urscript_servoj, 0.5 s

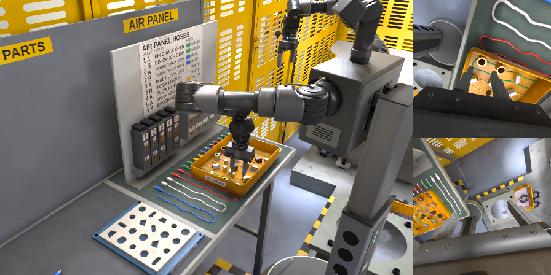R joints 129 36 -133 86 -75 32 132, 564 -385 367, 0 0 -100, 0 -100 0, 110. L joints 89 36 -120 137 -69 -23 117, 331 250 99, 0 0 -100, 94 34 0, 40. Torso joints 855. Base. Camera -390 1188 936, 60 -62 -50, -71 -70 2
servoj([2.2532, 0.6258, -2.3225, 1.4972, -1.3061, 0.5577, 2.3091]) # right
rq_move(0) # right
servoj([1.5489, 0.6231, -2.0921, 2.3916, -1.2016, -0.3936, 2.0405]) # left
rq_move(163) # left
set_torso([0.855])
set_base([0.000, 0.000, 0.0000])

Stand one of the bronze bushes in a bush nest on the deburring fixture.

servoj([2.2523, 0.6249, -2.3228, 1.4959, -1.3060, 0.5577, 2.3088]) # right
servoj([1.4273, 0.6403, -2.1054, 2.2937, -1.1560, -0.4886, 1.9229]) # left
rq_move(170) # left
set_base([0.000, 0.000, -0.0003])
